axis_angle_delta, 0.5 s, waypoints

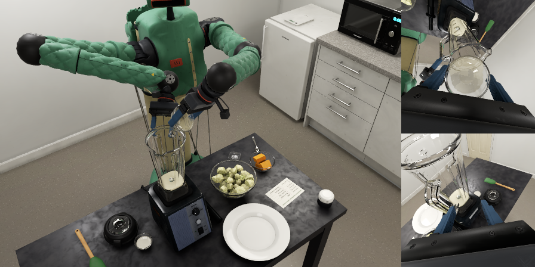R 642 -389 382, 58 -52 -62, -66 -75 1, 60. L 806 -379 553, -40 -46 -79, 27 -89 38, 90. Camera 1597 -787 1267, -65 39 -66, 54 84 -4

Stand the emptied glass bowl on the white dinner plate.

right position: -2.9 -12.5 -6.5; rotation: 0.61 0.76 0.24 16.7; gripper: 6.8
left position: 8.7 8.0 -8.6; rotation: 0.26 -0.87 -0.42 22.7; gripper: 7.5
